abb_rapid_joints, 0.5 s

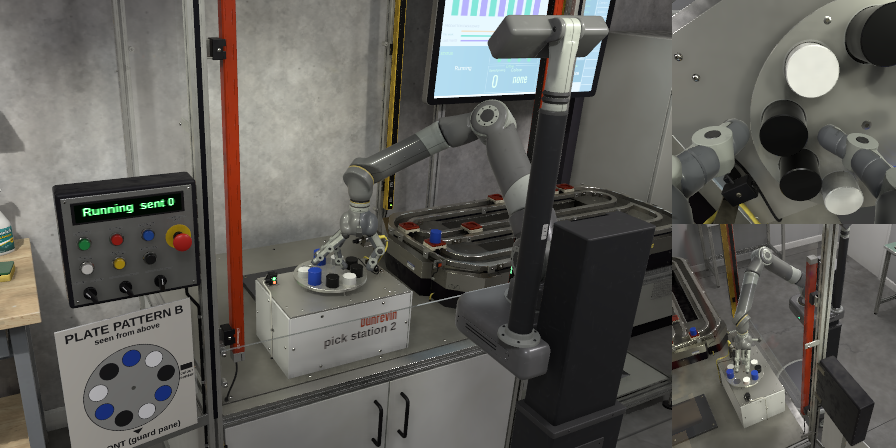R joints 15 44 52 98 -59 68 -27, 584 209 1024, 0 0 -100, 51 86 0, 55, tips 0 -40 176, 30 125 157, 0 38 178, -30 122 159. Torso joints 838. Base. Camera -949 1052 1833, 83 -42 -36, -44 -90 3
MoveAbsJ [15.4,44.2,51.6,98.3,-58.5,67.9,-27.3], vmax, fine, tool0;
g_MoveTo 55.3;
Set_thumb [0.0,-40.4,175.6];
Set_index [30.3,124.6,157.0];
Set_middle [0.0,38.2,178.1];
Set_ring [-30.3,122.2,159.2];
Set_torso [837.6];
Set_base [0.0,0.0,0.0];

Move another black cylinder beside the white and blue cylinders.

MoveAbsJ [15.1,44.7,51.2,98.5,-58.8,67.1,-26.6], vmax, fine, tool0;
g_MoveTo 55.6;
Set_thumb [0.0,-40.6,175.6];
Set_index [30.3,124.4,157.2];
Set_middle [0.0,37.9,178.0];
Set_ring [-30.3,125.2,156.4];
